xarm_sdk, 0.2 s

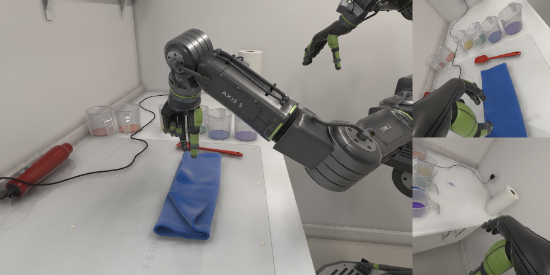R 355 62 1135, 0 0 -100, 100 0 0, 96, tips 15 -12 123, 21 106 124, 4 106 125, -13 107 122, -28 104 102. L 300 629 1013, -16 6 -99, -92 37 17, 40, tips 15 -20 124, 24 -74 125, 6 -75 125, -10 -40 66, -21 -39 60. Camera -162 945 1281, 72 -56 -40, -61 -79 0
right.set_servo_cartesian([354.9, 61.8, 1134.8, 180.0, 0.1, 90.0])
right.set_gripper_position(850)
right.move_thumb(14.9, -12.0, 123.1)
right.move_index(21.1, 105.6, 124.2)
right.move_middle(3.9, 106.3, 125.3)
right.move_ring(-12.6, 106.7, 121.6)
right.move_little(-28.2, 104.3, 102.2)
left.set_servo_cartesian([299.9, 628.9, 1013.2, 170.2, 0.0, -111.8])
left.set_gripper_position(352)
left.move_thumb(15.3, -19.6, 124.5)
left.move_index(24.1, -74.3, 125.1)
left.move_middle(6.2, -74.6, 125.0)
left.move_ring(-9.8, -40.0, 65.7)
left.move_little(-21.3, -39.2, 59.5)

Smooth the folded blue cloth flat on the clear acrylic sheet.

right.set_servo_cartesian([355.2, 61.9, 1134.7, 180.0, 0.1, 90.0])
left.set_servo_cartesian([277.4, 643.5, 1013.5, 168.1, -0.2, -120.8])
left.set_gripper_position(357)
left.move_thumb(15.2, -19.1, 124.5)
left.move_index(24.1, -74.2, 124.9)
left.move_middle(6.2, -75.1, 125.1)
left.move_ring(-9.9, -39.9, 65.7)
left.move_little(-20.7, -39.3, 59.5)
